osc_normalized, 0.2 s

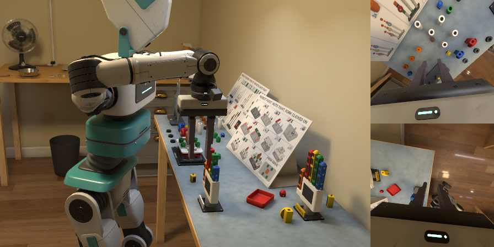R 431 -331 1118, 0 0 -100, -90 -44 0, 36. L 192 656 983, 0 -2 -100, -27 -96 2, 36. Base. Camera 640 -1334 1553, -23 92 -32, 96 26 5

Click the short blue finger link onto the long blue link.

[0.000, 0.000, 0.000, 0.000, 0.000, 0.000, 0.44, -0.098, 0.337, -0.050, 0.008, -0.006, 0.079, 0.44, 0.000, 0.000, 0.000]
